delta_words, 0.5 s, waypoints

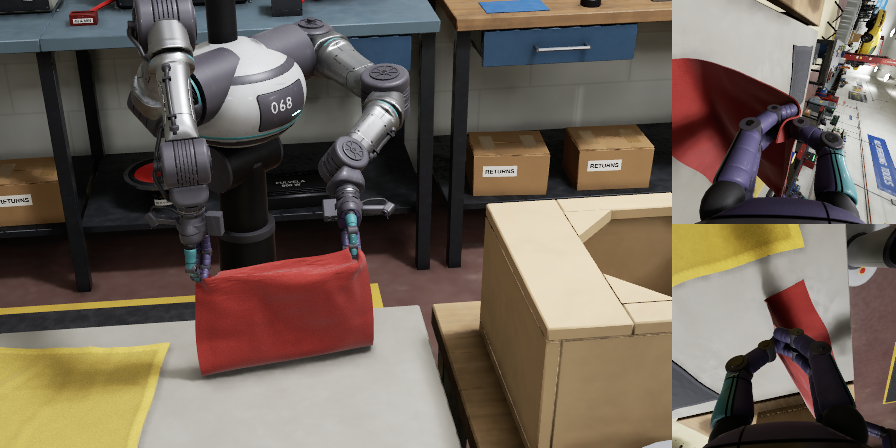R -208 703 1163, 1 100 1, 18 -1 98, 0, tips 0 -5 95, 8 -3 94, -8 -1 96. L 9 706 1210, 7 46 -89, 3 -89 -46, 0, tips 0 3 93, 8 5 94, -8 4 95. Camera 1760, -1 47 88, 100 2 0

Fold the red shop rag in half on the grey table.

R left 1 down 3 near 2 tipnear 1 tipleft 1 open 1t500529473i500479483m500476481 L right 2 down 4 near 2 tipaway 0t500476479i500519483m500520483
